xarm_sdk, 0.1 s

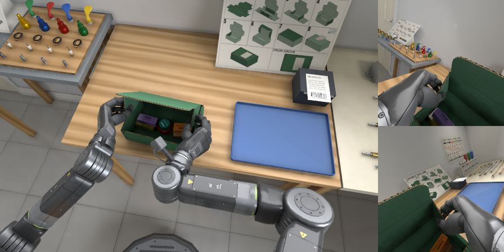R 544 -136 923, 85 23 -47, 33 -93 16, 3, tips 16 48 122, 20 68 125, 4 63 126, -12 56 120, -27 61 109. L 585 55 923, 68 -56 -48, -70 -70 -17, 3, tips 15 -48 122, 20 -69 125, 3 -63 126, -12 -56 121, -27 -61 109. Base. Camera 213 -151 1528, 46 3 -89, 4 -100 -1
right.set_servo_cartesian([544.3, -135.6, 923.3, 161.7, -60.3, 35.7])
right.set_gripper_position(23)
right.move_thumb(16.0, 48.1, 121.6)
right.move_index(20.1, 68.3, 124.9)
right.move_middle(4.0, 63.2, 125.7)
right.move_ring(-12.5, 56.2, 120.3)
right.move_little(-27.2, 60.7, 109.2)
left.set_servo_cartesian([585.4, 55.3, 923.0, -160.9, -59.5, -61.5])
left.set_gripper_position(29)
left.move_thumb(15.1, -47.9, 122.3)
left.move_index(20.4, -69.5, 125.4)
left.move_middle(3.4, -63.0, 125.9)
left.move_ring(-12.4, -56.4, 120.9)
left.move_little(-27.5, -61.0, 109.3)
base.move(0.0, 0.0, 0.0)

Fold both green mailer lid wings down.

right.set_servo_cartesian([540.1, -129.8, 911.8, 160.2, -60.7, 38.6])
right.set_gripper_position(0)
right.move_thumb(15.4, 58.9, 116.6)
right.move_index(20.1, 55.1, 121.9)
right.move_middle(4.7, 53.9, 121.8)
right.move_ring(-12.5, 56.0, 120.2)
right.move_little(-27.3, 60.6, 109.2)
left.set_servo_cartesian([581.1, 48.6, 911.6, -160.3, -60.2, -63.6])
left.set_gripper_position(0)
left.move_thumb(14.1, -58.7, 117.1)
left.move_index(20.2, -54.8, 121.8)
left.move_middle(3.9, -55.2, 122.5)
left.move_ring(-12.4, -56.3, 120.9)
left.move_little(-27.5, -61.9, 109.3)
base.move(0.1, 0.0, 0.0)
